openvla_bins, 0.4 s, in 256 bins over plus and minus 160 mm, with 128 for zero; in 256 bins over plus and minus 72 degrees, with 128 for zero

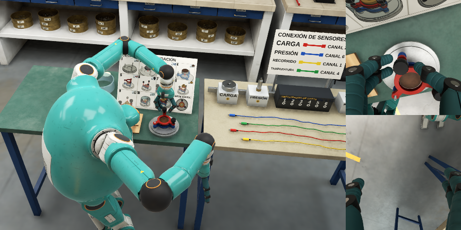R 99 272 1358, -5 75 66, -42 -62 67, 126, tips 0 -75 146, 12 74 147, -12 74 147. L -40 -32 1810, -5 74 67, 92 30 -27, 34, tips 0 26 145, 12 -25 147, -12 -25 146. Base. Camera 1260, 4 -75 -66

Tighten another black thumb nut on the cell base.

128 128 128 128 128 128 255 128 128 128 128 128 128 128 128 128 128 127 129 132 67 75 68 128 128 128 128 128 128 128 128 128 128 128 128
